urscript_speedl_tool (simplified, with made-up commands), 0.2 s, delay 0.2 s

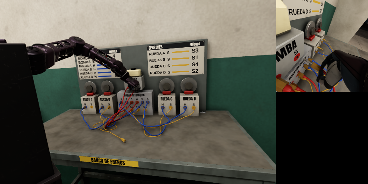R -38 225 1006, -1 92 39, 95 14 -29, 0, tips 14 29 91, 16 46 92, 5 38 53, -8 36 47, -18 35 43. Base. Camera 423, -2 22 97, 100 7 0

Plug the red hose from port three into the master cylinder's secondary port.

speedl(in_tool([0.012, -0.001, -0.001, 0.01, -0.14, -0.04]), a=5)
rq_move(255)
set_thumb([0.000, 0.000, 0.000])
set_index([0.000, 0.000, 0.000])
set_middle([0.000, 0.000, 0.000])
set_ring([0.000, 0.000, 0.000])
set_little([0.000, 0.000, 0.000])
set_base([0.000, 0.000, 0.00])
